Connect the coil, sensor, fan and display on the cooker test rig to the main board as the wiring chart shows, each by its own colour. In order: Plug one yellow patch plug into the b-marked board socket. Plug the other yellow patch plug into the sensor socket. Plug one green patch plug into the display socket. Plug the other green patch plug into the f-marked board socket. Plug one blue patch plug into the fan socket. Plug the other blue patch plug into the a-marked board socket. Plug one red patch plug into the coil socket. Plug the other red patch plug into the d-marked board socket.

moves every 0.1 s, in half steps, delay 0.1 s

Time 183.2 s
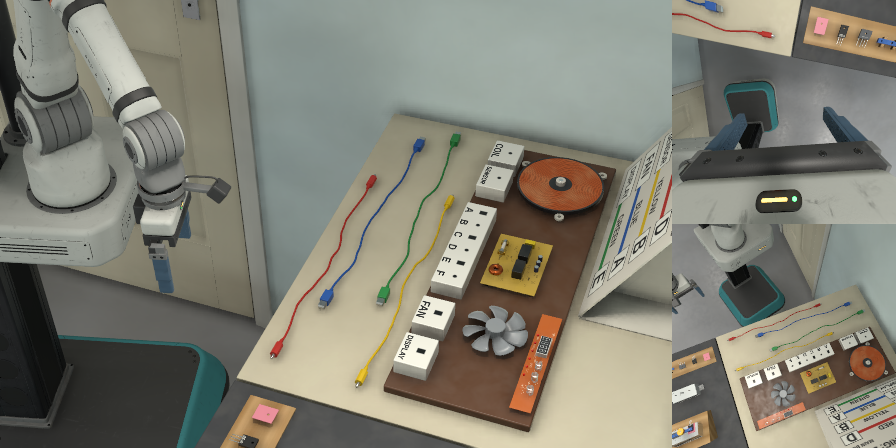C542 R431792559500600500488500401110e384689626

hold
R500496500
R500484500e500486500
R500470500e500470500
R500456500e500458500
R500448500e499456503
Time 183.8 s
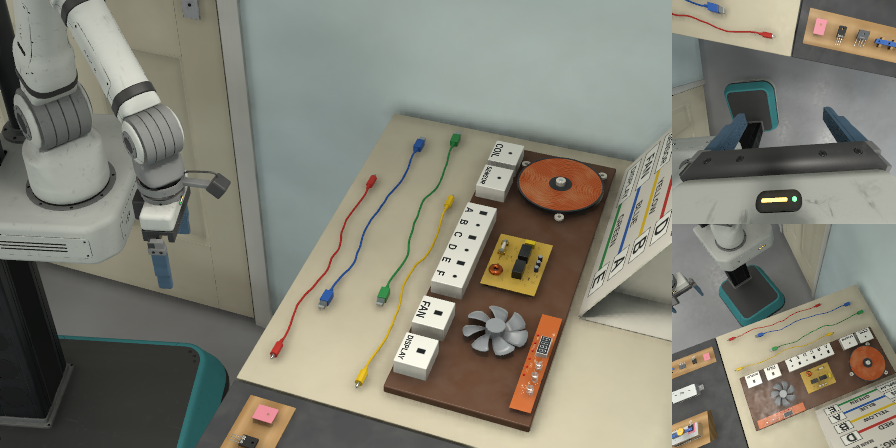C542 R431787559500600500488500401110e384684627

R500448500e497456503
R500454500e499458503
R500460500e500458500
R500458500e500458500
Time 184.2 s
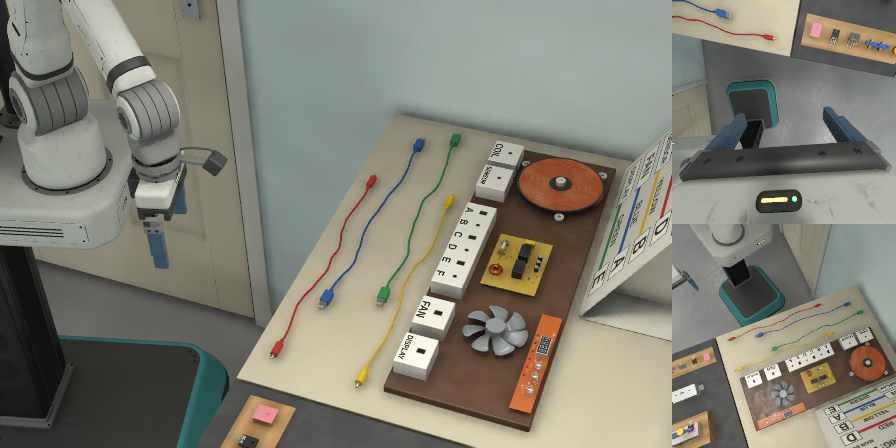C542 R431777559500600500488500401110e383675627

R500460500e502458499
R500458500e500458500
R500458500e500458500
R500458500e500458500
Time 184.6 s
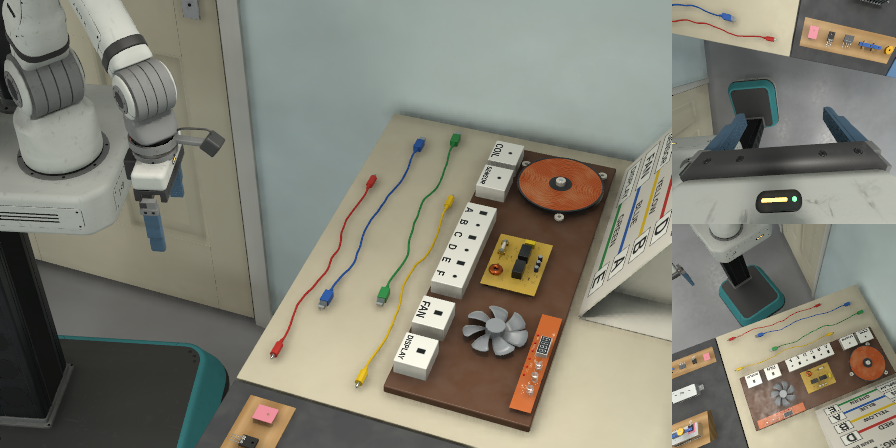C542 R431768559500600500488500401110e383667627

R500458500e500458500
R500462500e501458497
R500472500e505458494
R500486500
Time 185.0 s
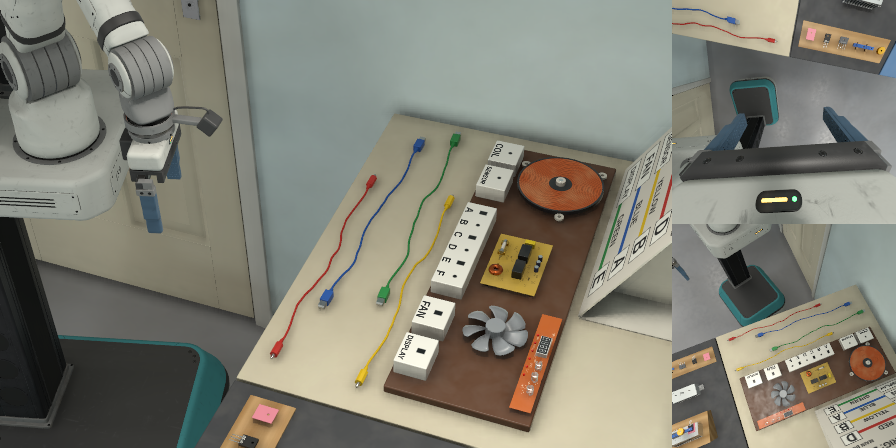C542 R431760559500600500488500401110e384658626

hold
hold
hold
hold
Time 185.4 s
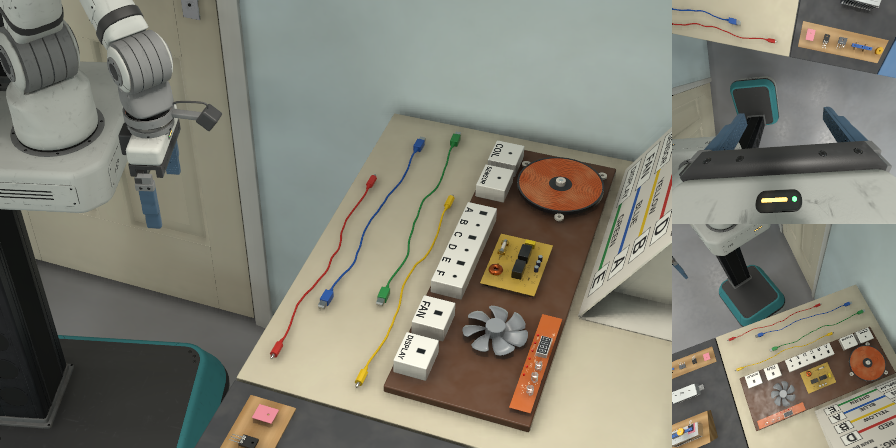C542 R431759559500600500488500401110e384657626

hold
B503500502
B511500506
B520500512
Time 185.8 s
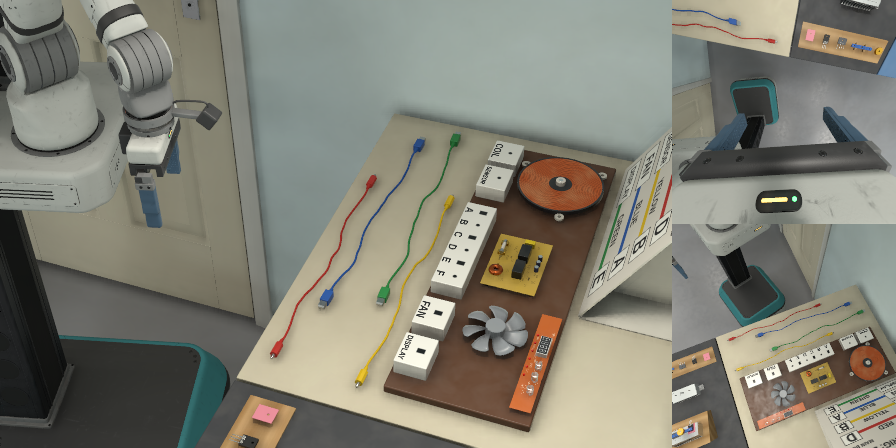C542 R432759559500600500488500401110e386657626

B528501520
B535501527
R501500502 B542501532
R502500501 B547502535
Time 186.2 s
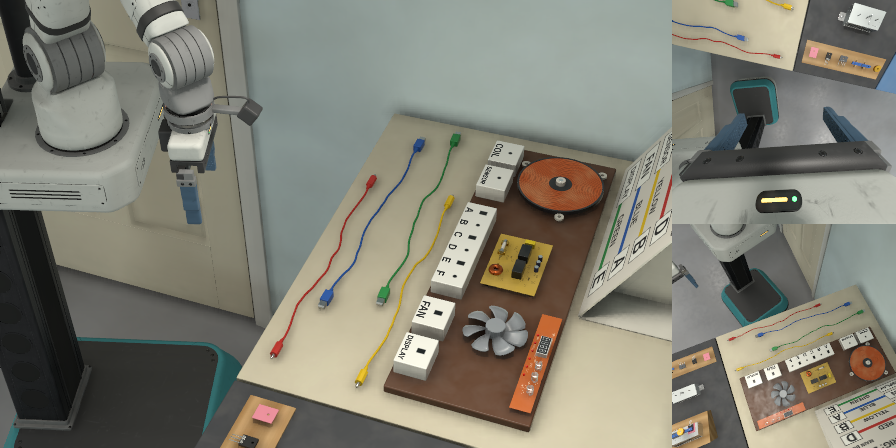C542 R450759562500600500492500400110e401657626

B550502539
B551502539
B550503540
B546503538
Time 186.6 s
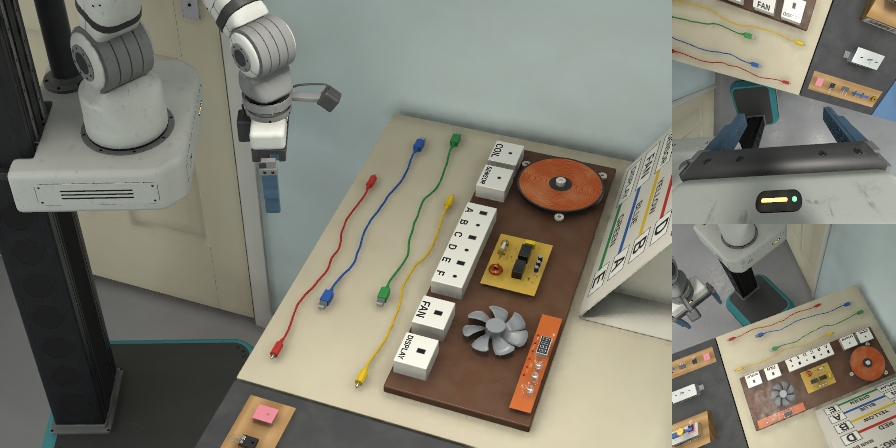C542 R478759568500600500500500400110e423657628

B541504534
B535504527
B526505518
B518506508
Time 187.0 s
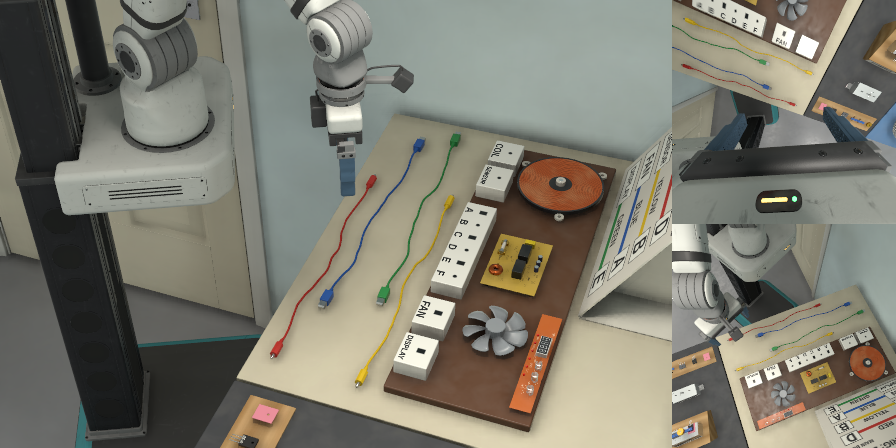C542 R500759575500600500509500400110e440657631

R494498499 B509507499
hold
hold
hold
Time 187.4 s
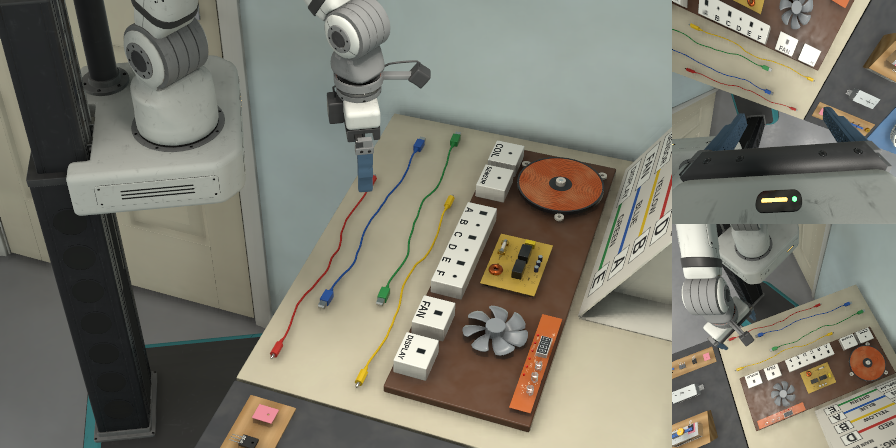C542 R501759576500600500509500400110e441657631

hold
hold
hold
R509510509 B500500500
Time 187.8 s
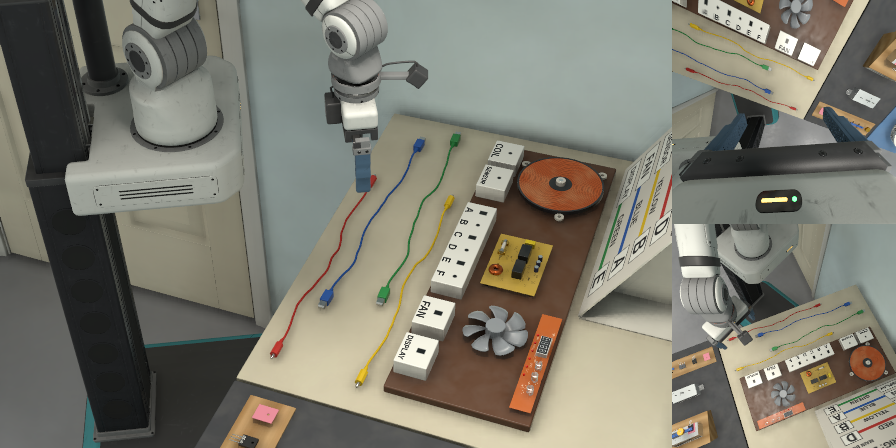C542 R501759576500600500509500400110e441657631

R522522520500504500500
R540542539500512500500
R557558551500522498500
R570572562497532494500
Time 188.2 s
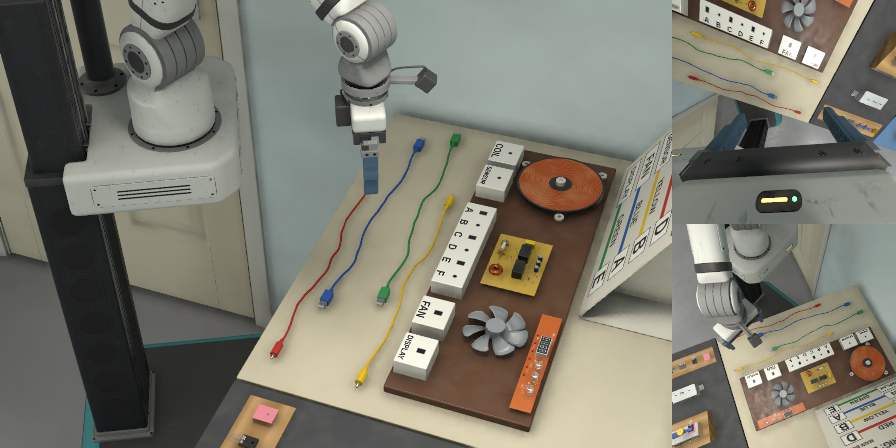C542 R508767583500600500501500400110e446659630

R570574564497540490500
R568572566497542488500
R568570564499540488500
R559564557501532490500
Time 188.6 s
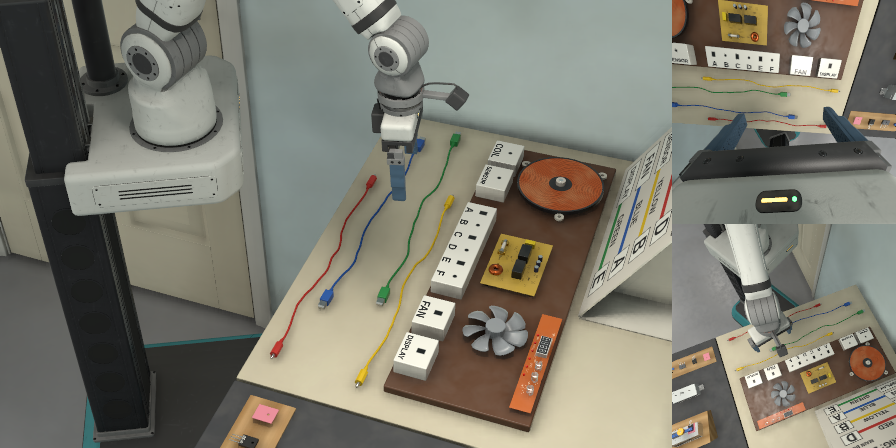C542 R523782596506600496473498404110e458662630

R550552546501522492500
R535534531502512496500
R522520520
R509510509
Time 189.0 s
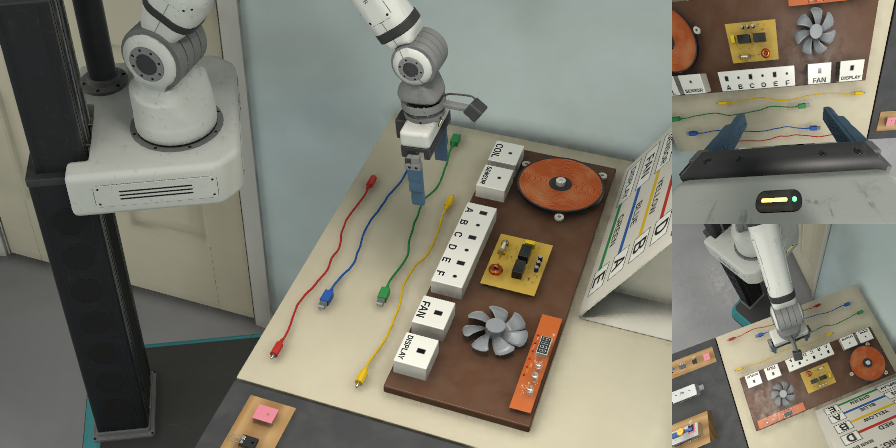C542 R531790603508600496463500407110e466666631

hold
hold
hold
R501508510494492501460
R500520524488484501460
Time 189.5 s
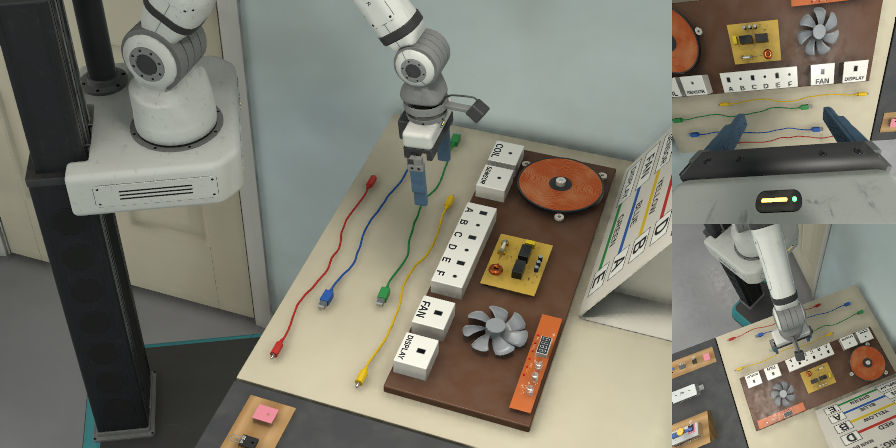C542 R531791603509600496463500407110e467666631

R502536544480468498460
R503546558473454494460
R501550562477446490460
R501550560485446485460
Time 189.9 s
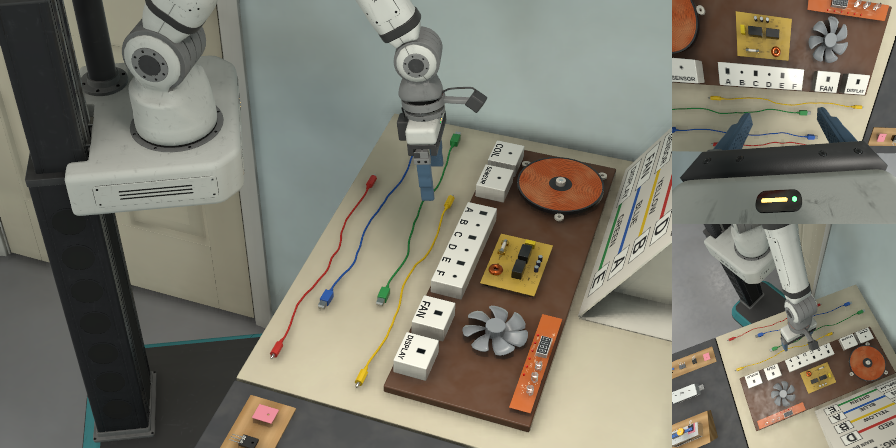C542 R532799613513598484488485402084e471668637

R501554558498444482460
R501556560508442481460
R505556558515446483463
R509556553517448482500
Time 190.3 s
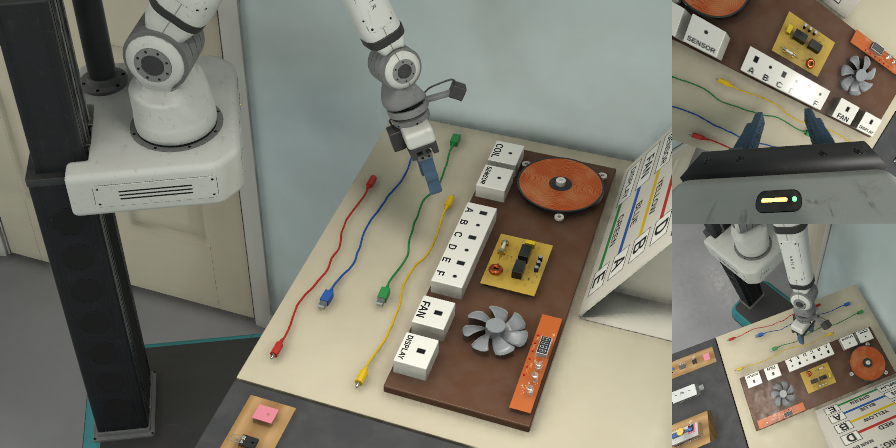C542 R532810625531595492525484405048e478672637

R517548553519452484500
R521538552521456488500
R523530554524456494500
R525526556522452500500
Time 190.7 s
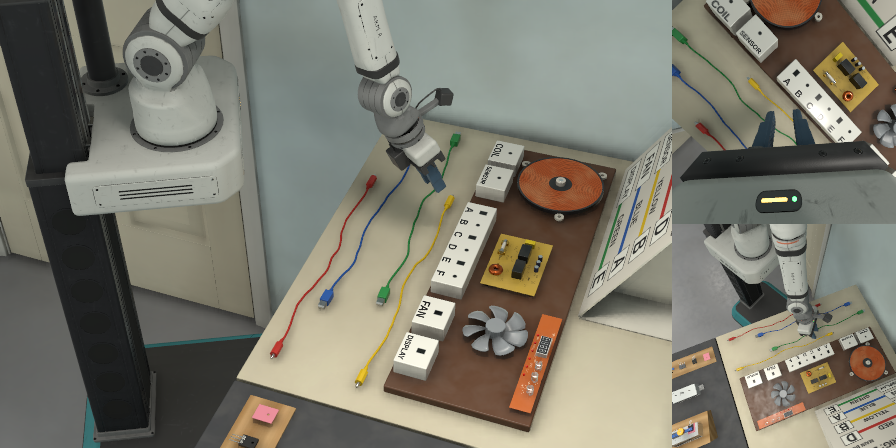C542 R535820637538591517554493416025e487680633

R525528560510448505500
R526530562497444506500
R526532564490446505500
R525534556488452505500
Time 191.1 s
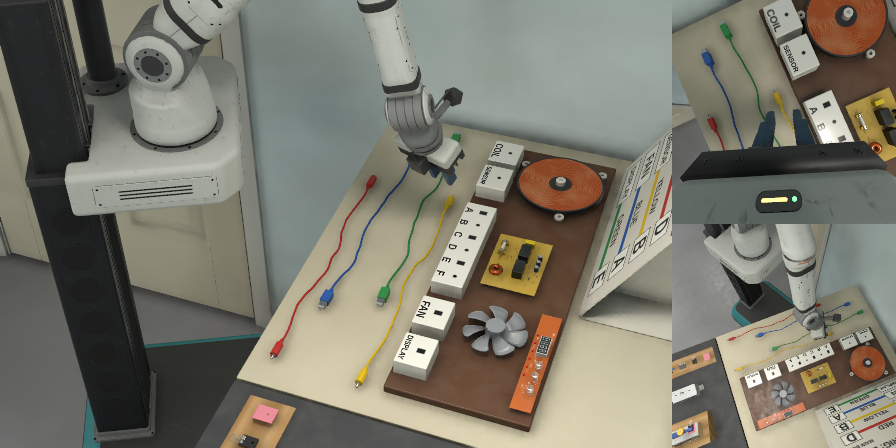C542 R541826649525591533582499442025e495687637

R517534537492466505500
R508530517494480505500
R501518506
hold
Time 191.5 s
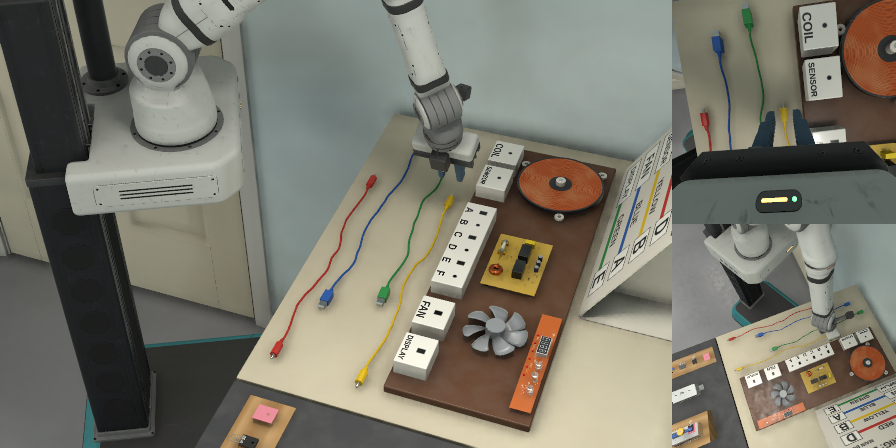C542 R544832656514593533592499461025e500693641

R500500500500500500500
R500498498
hold
R500500500
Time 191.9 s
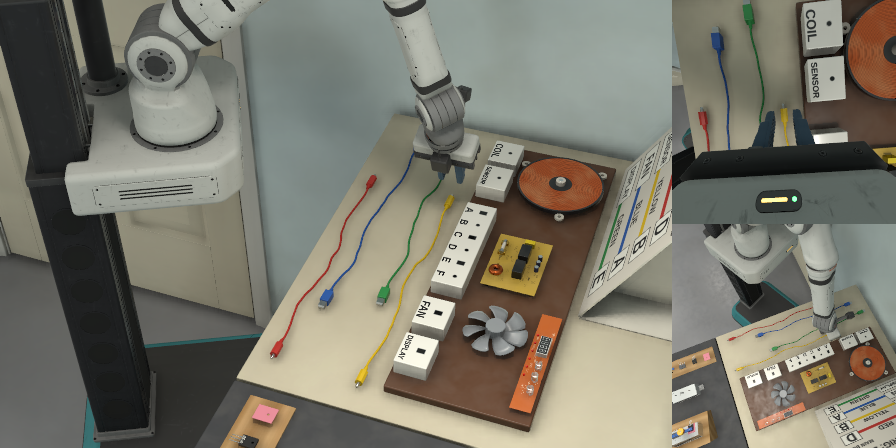C542 R544833656514593533592499461025e500693641

R500506500508498499500
R498512498518498498500
R496520496530498495500
R498522496539498491500
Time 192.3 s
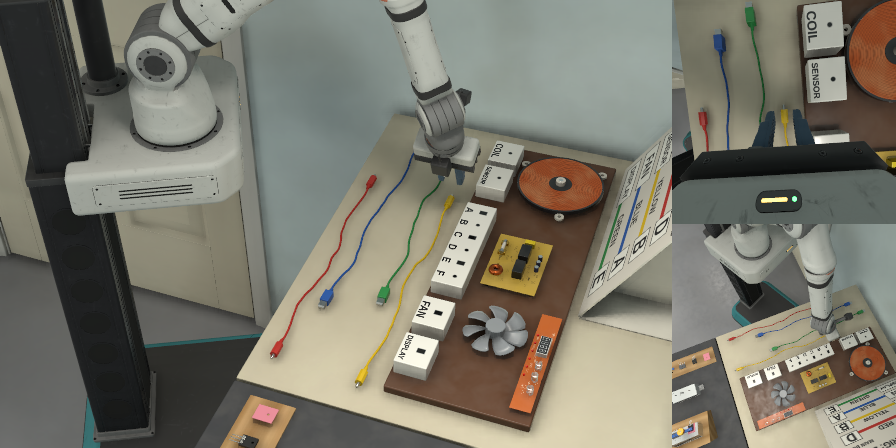C542 R544834656515590540593502462025e502697636

R498524498541500482500
R498526496538502479500
R498534498527502484500
R500540498513502491500
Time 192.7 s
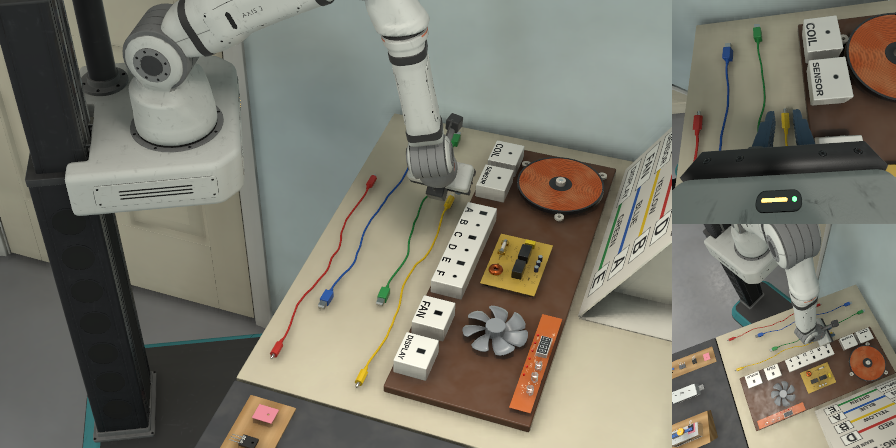C542 R543840655524574563593501463025e507709624

R500534500
R500522500
R500512500
R500504500500500500475
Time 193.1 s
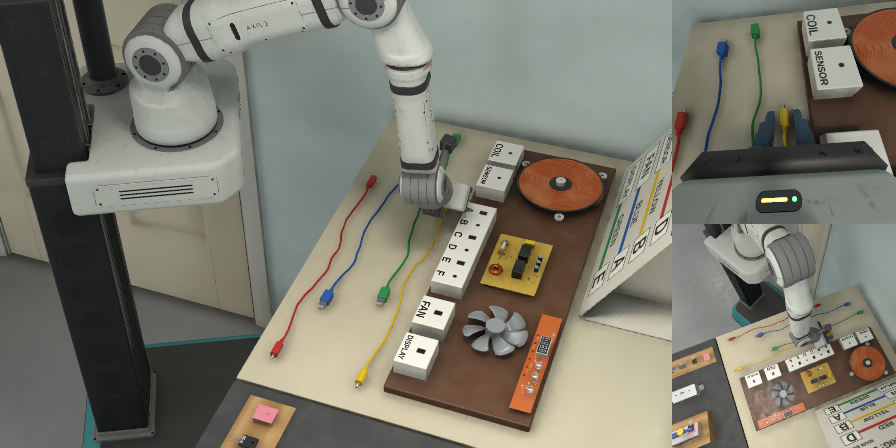C542 R543846655527571565593500462025e509714623

hold
hold
hold
hold
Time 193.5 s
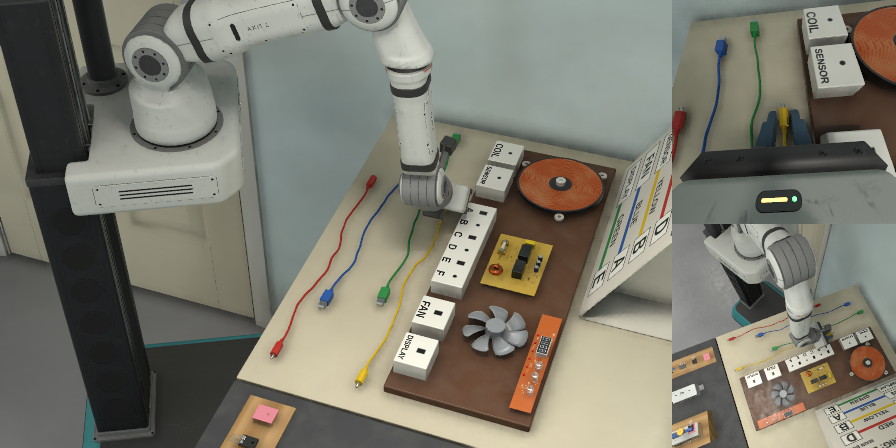C542 R543846655527571565593500462014e509714623

hold
hold
R500494500
R500486500
R500472498
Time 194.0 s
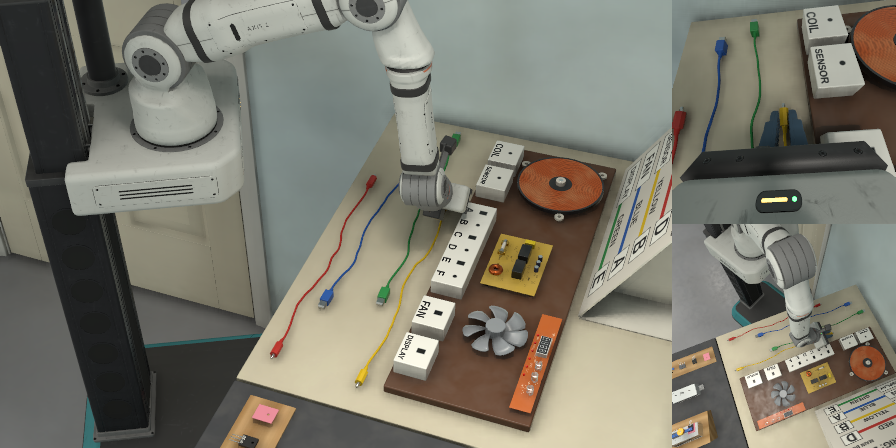C542 R543846655527571565593500462013e509713623

R499462494
R501454490
R503450488
R501456490
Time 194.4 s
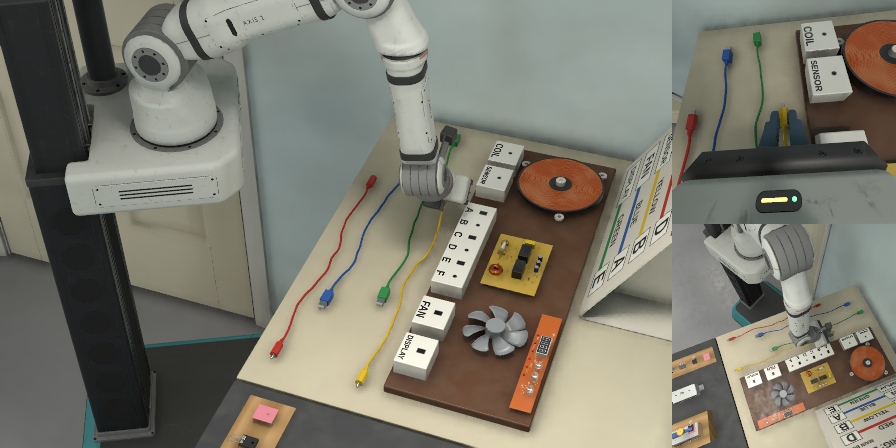C542 R543838653527571565593500462013e505706623

R501466492
R501480494
hold
hold
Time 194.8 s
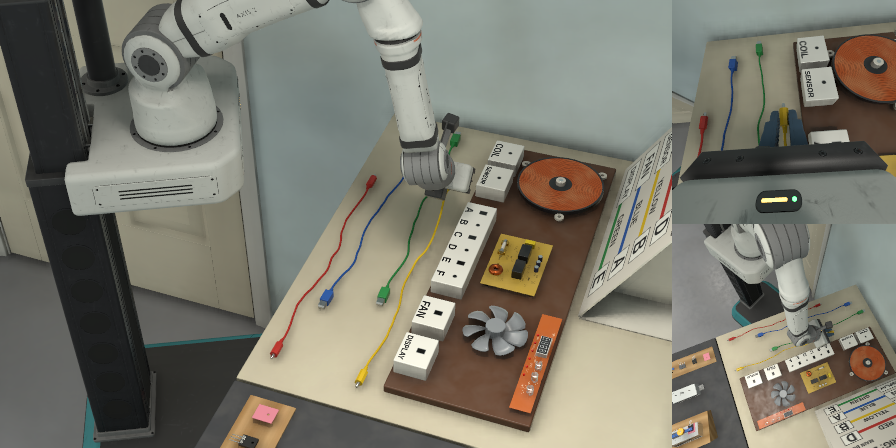C542 R544832652527571565593500462013e502702623

hold
R500494498492500499500
R501488492482500498500
R502488480465502495500
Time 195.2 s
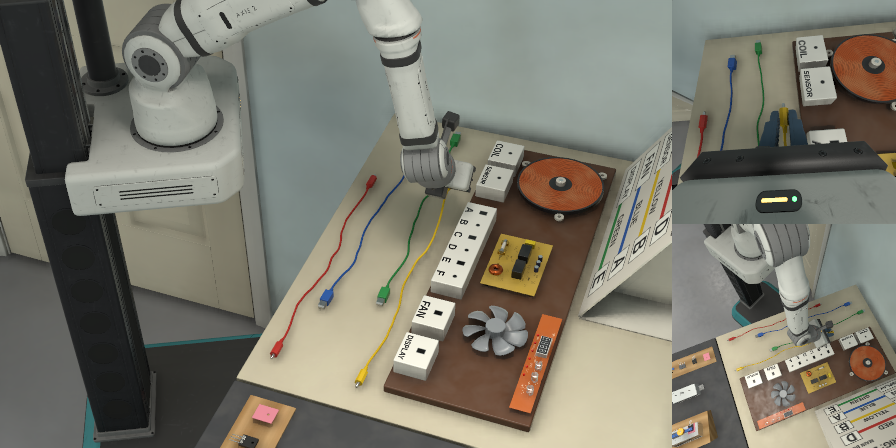C542 R544831651527575561593497462013e501699624

R505492469449506490500
R507496463439506491500
R507498465435506494500
R505496467434504502500
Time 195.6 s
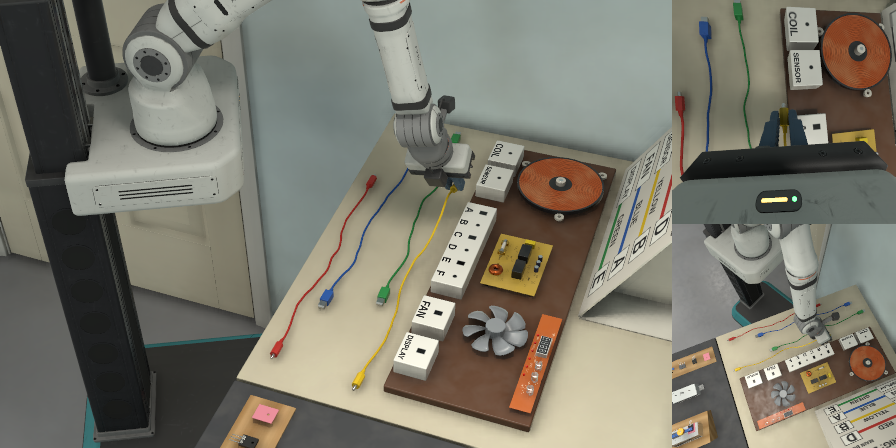C542 R545830644534590527590477464013e497689635

R503494468435502512500
R508488473437500520500
R512482477442502521500
R514476479448506531500
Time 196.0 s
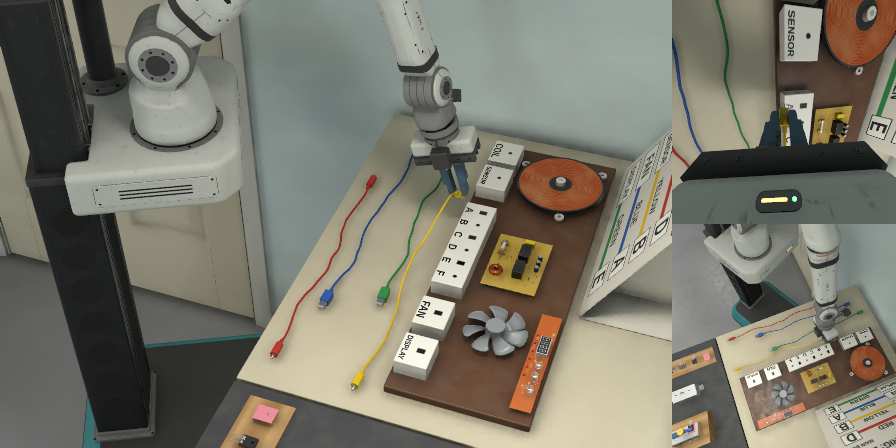C542 R546827639523596485593474474013e496687648

R516474477453510538500
R516476477454514542500
R518480476451514538500
R522480472451516532500
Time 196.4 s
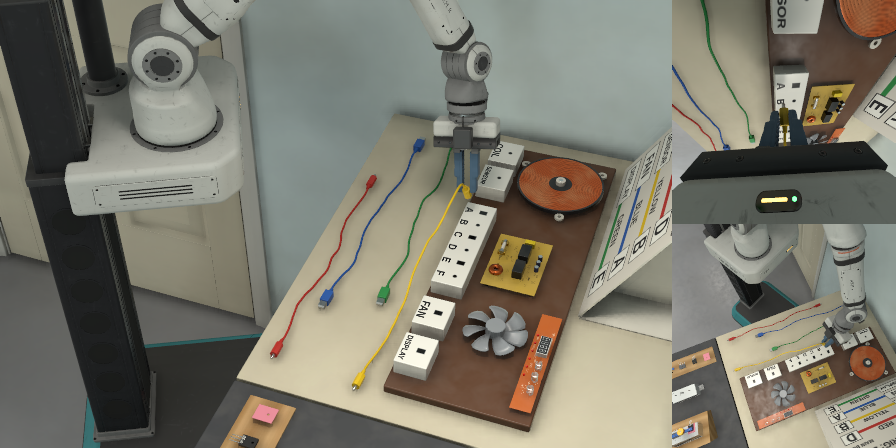C542 R550822634494588453596492472013e502694657

R523484468454518528500
R520504472466516521500
R514530481481510514500
R507536489492504505500
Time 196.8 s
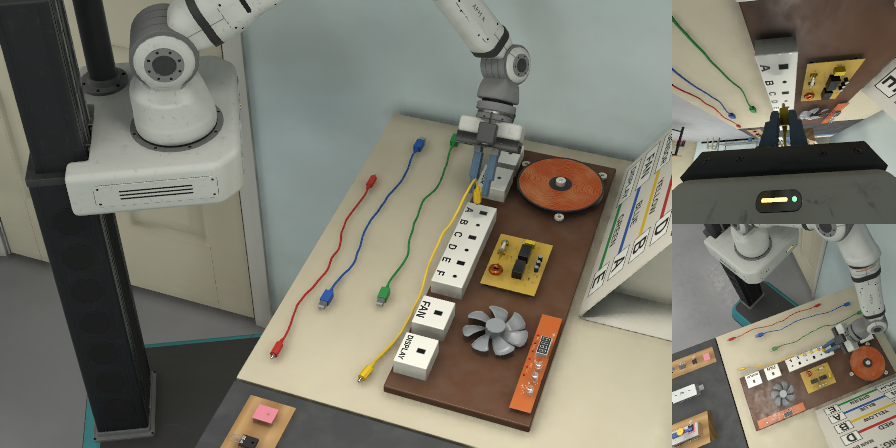C542 R554823629475572436593500463013e510709660

R504528496
R500514500
R498508500500500500500
hold
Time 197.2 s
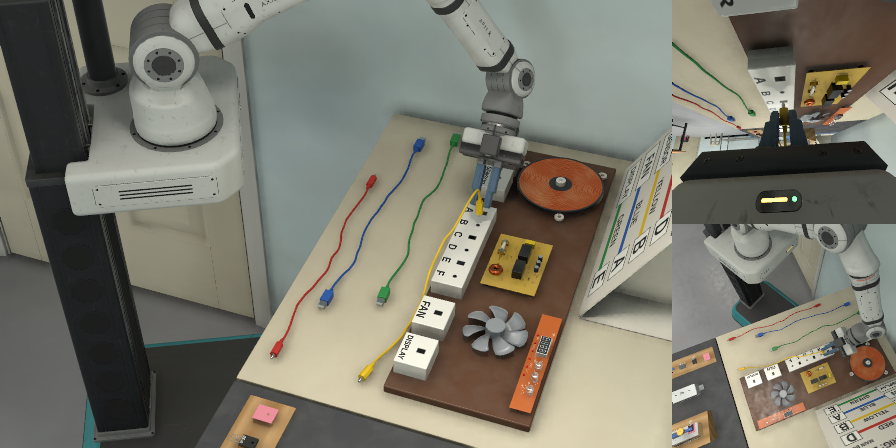C542 R554827629474572435593499463013e512713660

hold
R500498500
hold
R500502498
R500506498
R500512498
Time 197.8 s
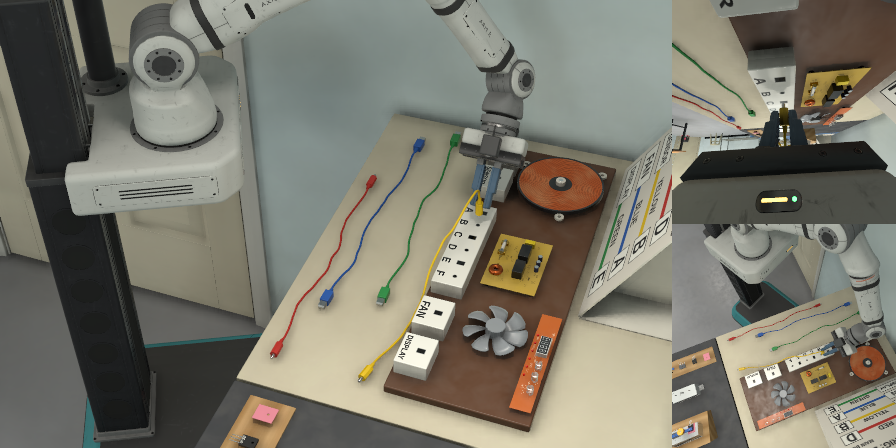C542 R554828628474572435593499463013e512713660

R500516500
R500516500
R500514500
R500512500
